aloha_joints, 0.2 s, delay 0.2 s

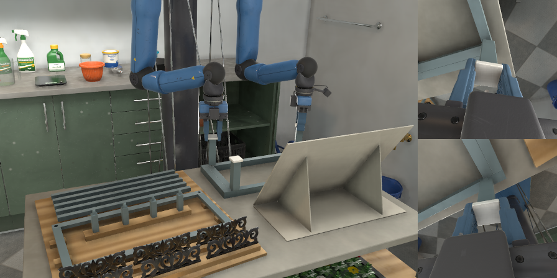R joints -24 -15 122 0 -107 52, 316 -109 982, 0 0 -100, -46 -89 0, 33. L joints 6 -8 115 0 -108 -134, 380 245 981, 0 -1 -100, -79 62 0, 33. Torso joints 845. Base. Camera 1412 -827 1492, -78 50 -37, 53 85 2
[0.101, -0.134, 2.010, 0.006, -1.880, -2.336, 0.35, -0.424, -0.258, 2.124, 0.000, -1.866, 0.907, 0.35, 0.845, 0.000, 0.000, 0.000]

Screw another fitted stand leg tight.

[0.098, -0.133, 2.018, 0.007, -1.888, -2.332, 0.00, -0.419, -0.261, 2.122, 0.001, -1.861, 1.799, 0.00, 0.845, 0.000, 0.000, 0.000]
